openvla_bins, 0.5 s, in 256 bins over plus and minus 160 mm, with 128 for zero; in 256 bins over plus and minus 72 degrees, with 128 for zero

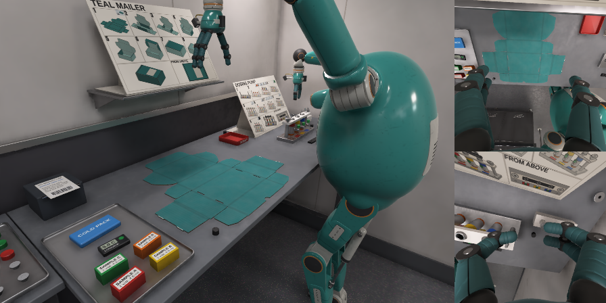R 391 -296 1526, 1 92 39, 35 -37 86, 38, tips 0 -28 129, 12 27 131, -12 27 131. L -44 -288 865, -1 92 38, 62 -29 73, 126, tips 0 75 145, 12 -74 147, -12 -74 147. Base. Camera 461, 0 -92 -38

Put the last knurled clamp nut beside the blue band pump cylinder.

146 131 210 127 98 115 78 128 128 128 128 128 128 128 128 128 128 128 128 128 128 128 255 128 128 128 128 128 128 128 128 128 128 128 128
